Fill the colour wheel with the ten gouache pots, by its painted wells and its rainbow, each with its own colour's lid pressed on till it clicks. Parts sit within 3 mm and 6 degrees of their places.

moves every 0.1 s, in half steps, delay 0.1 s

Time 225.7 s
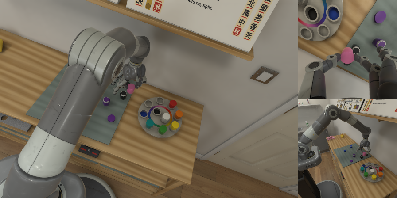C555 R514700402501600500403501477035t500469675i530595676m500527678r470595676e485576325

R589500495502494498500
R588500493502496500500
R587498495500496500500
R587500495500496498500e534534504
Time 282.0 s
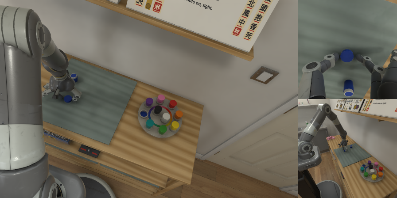C555 R428723387500600500401500513051t500462676i530625657m500536678r470625657e440573331

Rt500506500m500495500
Rt500505500m500495500
Rt500505500m500495500
Rt500506500m500495500
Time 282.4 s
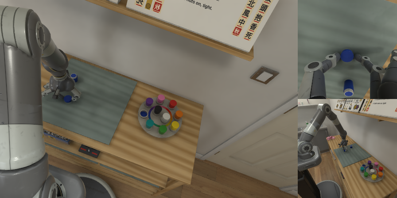C555 R428722388501600500401501513042t500467676i530625657m500531678r470625657e440573331

Rt500501500m500499500
Rt500503499i500498502m500495499r500499501
Rt500506498i500493506m500491497r500495504
Rr500491508
R500500500t500507498i500492506m500491498
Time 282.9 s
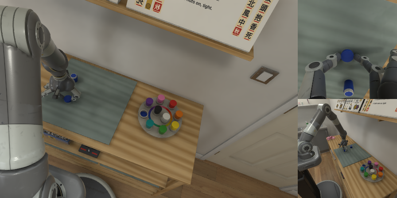C555 R428723388501600500401501513037t500468676i530621660m500529678r470621660e440573331

R500498500i500492506r500492506
R500492500i500492506r500492506
R500482498i500492505r500492506
R500474498i500492505r500492505
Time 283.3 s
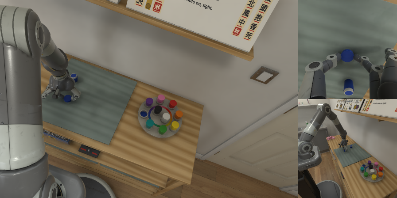C555 R428721388501600500401501513037t500469676i530612667m500529678r470612667e440573331

R500466498i500492505r500496503
R502458502500502500500i500492505
R501452508i500492505r500498501
R500452518500504500500i500494503r500501500
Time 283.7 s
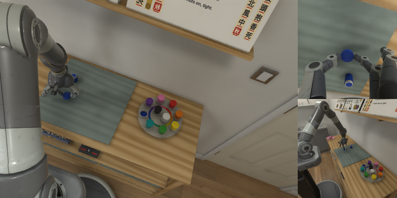C555 R428713388501600500401500513037t500469676i530602673m500529678r470607671e441568327

R501470544500506500500
R502492569498506500500
R502502581498504500500i500498501
R502500581500504500500
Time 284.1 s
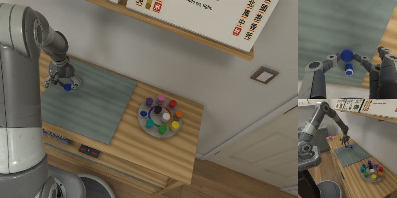C555 R428708399501600500401501517037t500469676i530597675m500529678r470606671e442569328

R503498571502506500500
R502500563502506500500
R501502555
R502502547500502500500
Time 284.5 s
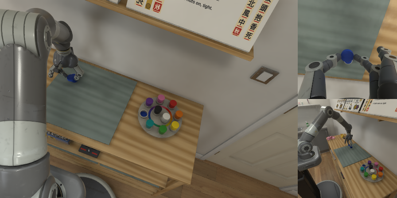C555 R429708414500600500402501521037t500469676i530596676m500529678r470607671e442578336

R502504534
R501508524
R500510514502500500500
R501508506
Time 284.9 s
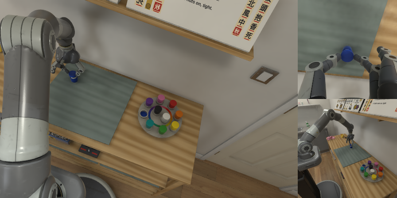C555 R429709421501600499402501522037t500469676i530596676m500529678r470607671e441585340

R500504500
hold
hold
R500500500
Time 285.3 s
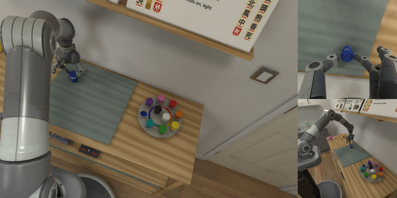C555 R429710422500600500402500522037t500469676i530596676m500529678r470607671e441585341

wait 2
R502502500
R502506500
R502508500
R500508500
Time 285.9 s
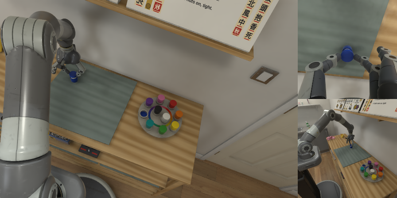C555 R429711422500600500402500522037t500469676i530596676m500529678r470607671e442586341

R500508500
R500508498
R500506498
R500506500
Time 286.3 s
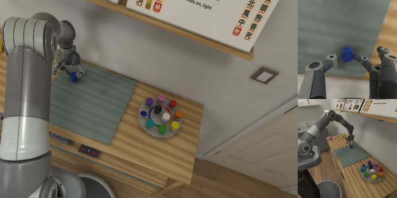C555 R429713422500600500402500522037t500469676i530596676m500529678r470607671e442587342

R500506500
R500506500
R500504500
R500504500
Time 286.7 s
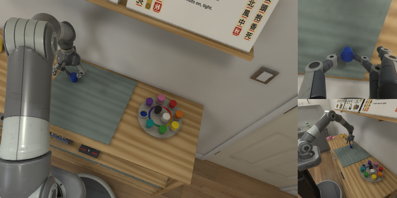C555 R429714422500600500402500522037t500469676i530596676m500529678r470607671e441587342

R500506500
R500506500
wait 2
Rt500508498i500501499m500487496r500502498
R500506500t500515496i500505497m500476492r500504497
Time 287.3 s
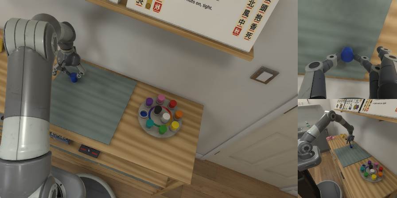C555 R429714422500600500402500522037t500469676i530596676m500529678r470607671e441588342

Rt500523492i500504498m500465485
R500508500t500524492i500501499m500465485r500504497
R500510500i500497501m500465485r500503498
R500512498t500524492
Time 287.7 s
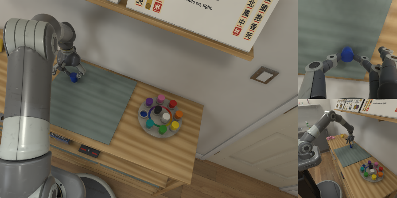C555 R429714422501600500402501522035t500470675i530598675m500527677r470605672e441588342

R500514498i500498501r500503498
R500516500
hold
R500516498
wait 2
R500512498
R500508500
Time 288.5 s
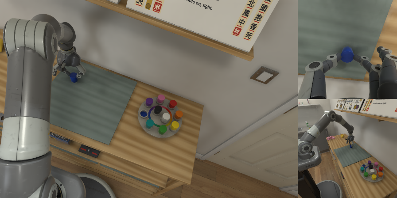C555 R429715422501600500402501522035t500470675i530596676m500527677r470605672e441588342

R500506500
R500504498
hold
hold
Rt500518494i500499500m500473490r500502499
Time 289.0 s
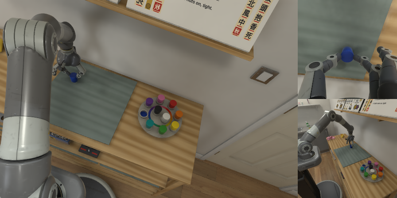C555 R429714422501600500402501522034t500470675i530596676m500527677r470605672e441588342

Rt500506499m500490498r500501500
Rt500499500i500501500m500501500
Rt500498500i500501500m500502500
Rt500497500m500503500
R500504500t500496500m500503500
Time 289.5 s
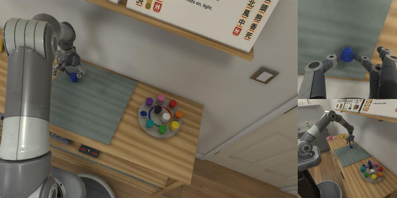C555 R429715422501600500402501522039t500468676i530596676m500530678r470605672e441588342

Ri500502499r500502499
Ri500506497m500502500r500505497
Ri500516491m500502500r500508494
R500500500t500499500i500519488r500507495
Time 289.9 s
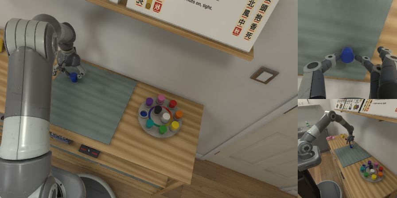C555 R429715422500600500402500522045t500464676i530598675m500533678r470606671e441588342

R500502500i500518488r500513490
R500504500i500513491r500512491
R500504500i500509493r500509493
Ri500505496r500505496
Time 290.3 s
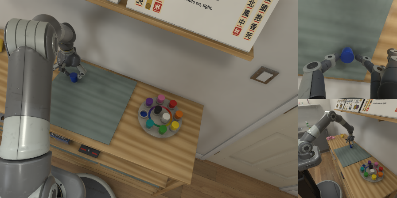C555 R429716422500600500402500522047t500464676i530619661m500534678r470616665e441588343

Rr500505495
Ri500503497r500505495
Ri500502498r500504496
Rt500504500m500497500
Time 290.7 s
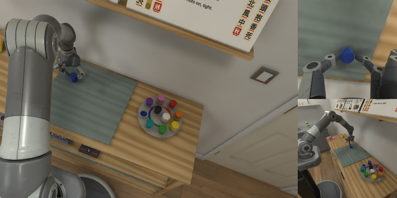C555 R429716422500600500402500522047t500464676i530624658m500534678r470620661e441588343

Rt500505500m500496500
hold
Rt500505500m500496500
Rt500505500m500496500
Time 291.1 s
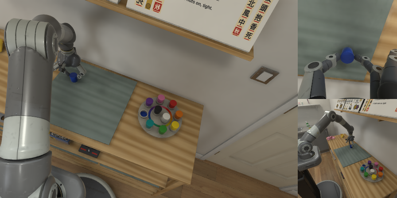C555 R429716422500600500402500522040t500468676i530623659m500531678r470620661e441588343

Rt500501500m500499500
Rt500504499i500501499m500492498r500503498
Rt500509497i500497503m500484495r500499501
Rt500513496i500493506m500479493r500494504
Ri500491507m500481494r500492507
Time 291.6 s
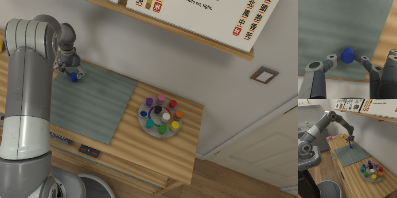C555 R429716422500600500402500522036t500469676i530621661m500528677r470621660e441588343

Rt500514496i500491507m500480494r500492506
Ri500493505r500492505
Ri500494504r500492505
Ri500497502r500492505
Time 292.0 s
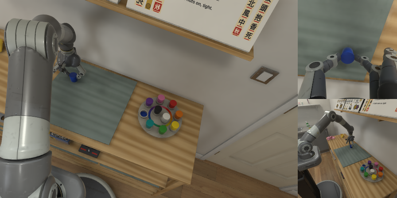C555 R429716422500600500402500522035t500470675i530611668m500528677r470610668e441589343

Ri500496502r500492505
Ri500496502r500492504
R502498500
Ri500495503r500496502
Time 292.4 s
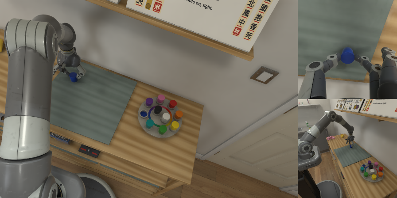C555 R429716422500600500402500522035t500470675i530605671m500528677r470600674e441589343

Ri500494503r500495502
hold
hold
R500498500i500497501
R500496500
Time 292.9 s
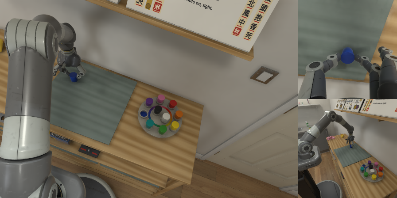C555 R429716422500600500402500522035t500470675i530599675m500528677r470595676e442588343

R500494498i500497501
R500490498
R500486500
R500484500
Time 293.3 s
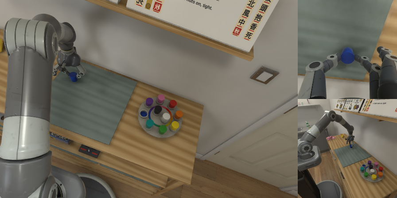C555 R429714422500600500402500522035t500470675i530596676m500528677r470594676e442588342

R500482500
R500478500
R500476500
R500476500
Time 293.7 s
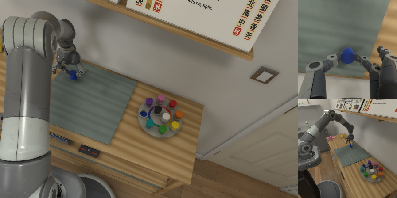C555 R429710422500600500402500522035t500470675i530595676m500528677r470594676e442586341

R500480498e493490493
R500480500
R500482500
R502486500
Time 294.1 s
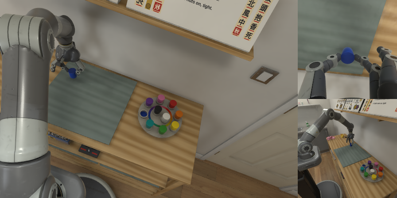C555 R429706422500600500402500522035t500470675i530595676m500528677r470594676e441583339

R502492500
R500494500
hold
hold
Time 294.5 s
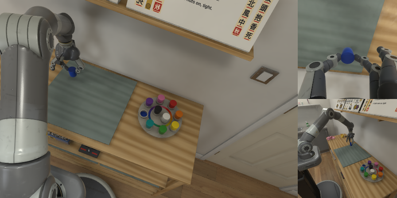C555 R429704422500600500402500522035t500470675i530595676m500528677r470594676e441582339

hold
R504496498
R511492495
R522488489
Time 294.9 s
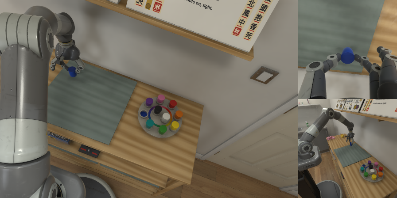C555 R430703422500600500402501522035t500470675i530595676m500528677r470594676e441582338

R530486486
R543488479500502500500
R554494474
R566496470500504500500
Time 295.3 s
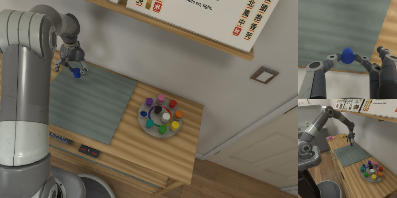C555 R438701418501600500403500522035t500470675i530595676m500528677r470594676e445578336

R575498465
R579496463500504500500
R581496462498506500500
R581498462498506500500
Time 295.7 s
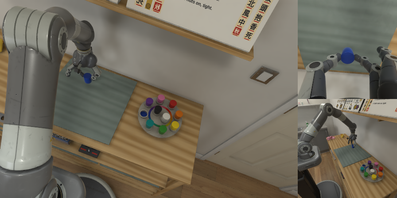C555 R454700410500600500403500525035t500470675i530595676m500528677r470594676e452572331

R579500463500504500500
R579500463500504500500
R579500463498504500500
R579500463498506498500
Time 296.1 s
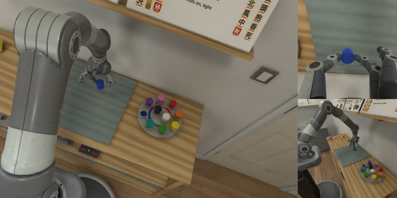C555 R472700402500600500404500529035t500470675i530595676m500528677r470594676e461569327

R579500463
R579500463500504500500e528492483
R579500465500506500500
R579500465
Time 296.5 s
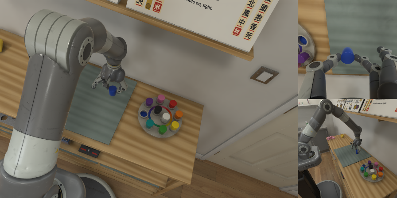C555 R490700394501600500405501532034t500470675i530595676m500528677r470594676e468566323

R579500465500504500500
R579500463500506500500
R579498463
R579498463500504500500
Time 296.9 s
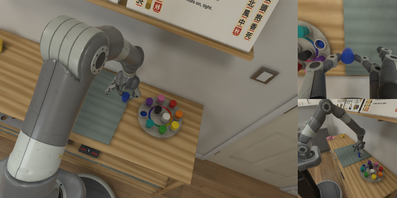C555 R508701386500600500406500535034t500470675i530595676m500528677r470594676e476566319

R579500463500506500500
R579500463
R575502463
R562510467
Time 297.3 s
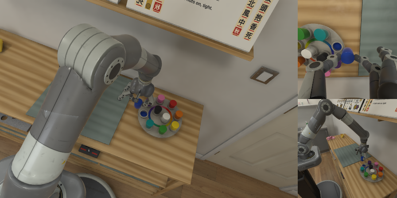C555 R525701378500600500407500538034t500470675i530595676m500528677r470594676e484566315

R547522478
R526530489500502498500
R506534497
R500526500
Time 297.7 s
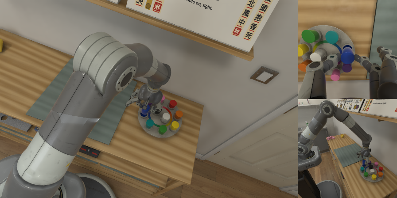C555 R534706374500600500408500539034t500470675i530595676m500528677r470594676e490569315

R498516500
R500508500
hold
R500498500
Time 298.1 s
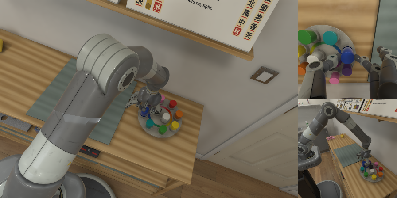C555 R534709374501600500408501539034t500470675i530595676m500528677r470594676e491571316

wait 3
R500500500
R500502500500500502500
R500504500
R502504500
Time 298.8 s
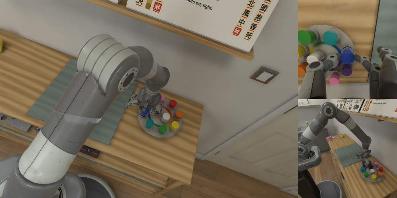C555 R534710374500600500408500539034t500470675i530595676m500528677r470594676e492572316

R500506500
R500506500
R500508500
R500508500e497504506
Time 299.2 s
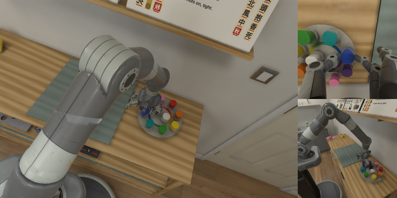C555 R534711374500600500408500539034t500470675i530595676m500528677r470594676e492572317

R498508500
R498510500
R502510498
R502508498
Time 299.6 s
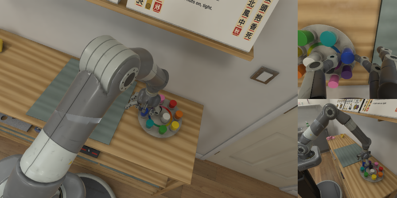C555 R534713374500600500408500539034t500471675i530595676m500528677r470594676e492574318

R500504500
R500502500
hold
hold
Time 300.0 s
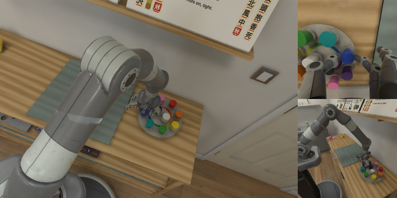C555 R534714374500600500408500539034t500471675i530595676m500528677r470594676e493574318

hold
Rt500507498m500490497
Rt500501500m500499500
Rt500498500m500501500
Rt500497500m500502500
Rt500496500m500503500
R500502500t500493500i500508496m500506500r500509496
Ri500518490r500517491
Ri500520488r500517491
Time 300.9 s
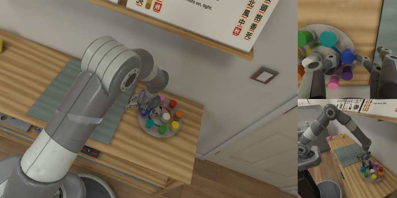C555 R534714374500600500408500539044t500466676i530597675m500533678r470596676e493574318

Ri500518488r500516489
Ri500513490r500514489
Ri500509493r500511491
Rr500508494
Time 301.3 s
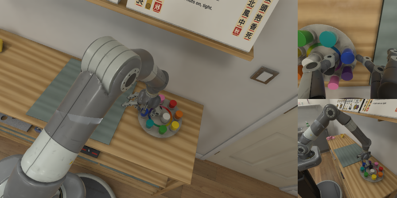C555 R534715374500600500408500539051t500462676i530619662m500536678r470617663e493574318

hold
Ri500501499
hold
R500496500
R500488500
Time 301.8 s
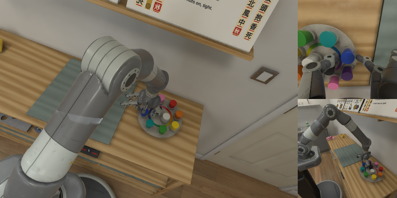C555 R534715374500600500408500539051t500462676i530624657m500536678r470625657e493574318

R500476500
R500464500
R500456500
R500452500
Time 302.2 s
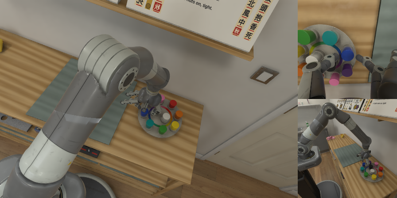C555 R534709374500600500408500539051t500462676i530625657m500536678r470625657e491572316

R500458500
R502472500
R500486500
R500494502
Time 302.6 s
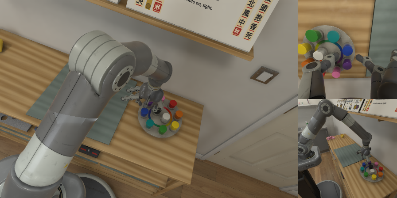C555 R534701374500600500408500539051t500462676i530625657m500536678r470625657e489568313

hold
hold
hold
R502496496t500491500m500509500
R505490493t500483500m500517500
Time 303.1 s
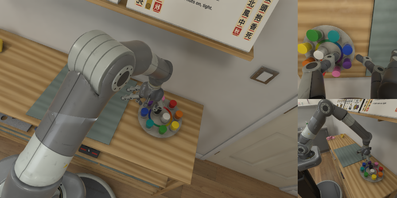C555 R534700374500600500408500539051t500462676i530625657m500536678r470625657e489567313

R508482487t500476500m500524500
R511476479t500472500m500527500
R516472472t500474500m500528500
R520466464t500470500m500527500
